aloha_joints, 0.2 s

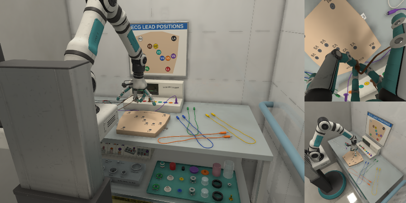R joints 10 29 110 8 42 -15, 554 -67 128, 1 9 -100, 100 -1 0, 15, tips 0 -9 130, 110 -36 130, 7 13 133, -12 18 142, -111 -36 130. Torso joints 753. Base. Camera -581 -437 570, 91 22 -35, 23 -97 -3
[0.179, 0.508, 1.923, 0.131, 0.724, -0.269, 0.09, 0.000, -0.009, 0.130, 0.110, -0.036, 0.130, 0.007, 0.013, 0.133, -0.012, 0.018, 0.142, -0.111, -0.036, 0.130, 0.753, 0.000, 0.000, 0.000]

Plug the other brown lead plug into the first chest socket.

[0.180, 0.585, 1.926, 0.137, 0.647, -0.282, 0.00, 0.000, -0.002, 0.124, 0.111, -0.037, 0.129, 0.001, 0.001, 0.124, -0.013, 0.018, 0.142, -0.112, -0.037, 0.129, 0.753, 0.000, 0.000, -0.001]
